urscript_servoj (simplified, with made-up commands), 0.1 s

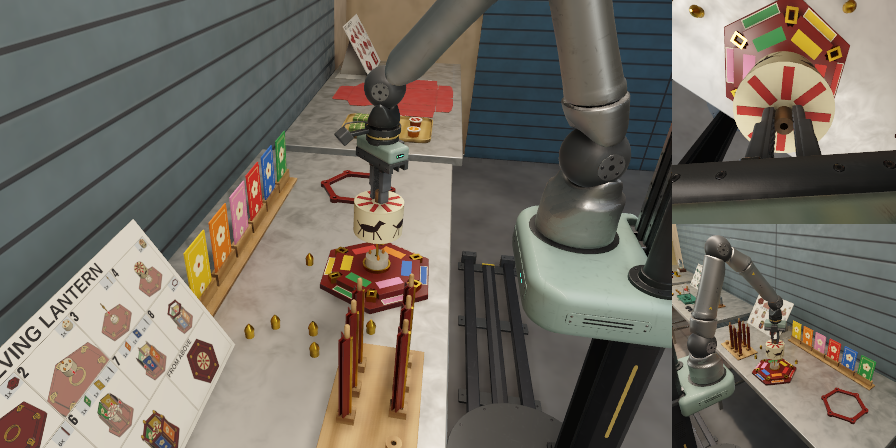R joints -20 15 -21 127 9 39 -52, 426 6 1027, 1 0 -100, 71 -71 0, 16. Torso joints 595. Base. Camera 322 930 1514, 18 -84 -52, -98 -21 0
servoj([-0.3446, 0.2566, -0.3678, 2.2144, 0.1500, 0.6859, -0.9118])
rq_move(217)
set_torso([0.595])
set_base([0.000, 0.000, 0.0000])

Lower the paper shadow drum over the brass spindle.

servoj([-0.3393, 0.2766, -0.3635, 2.2233, 0.1685, 0.6572, -0.9297])
rq_move(255)
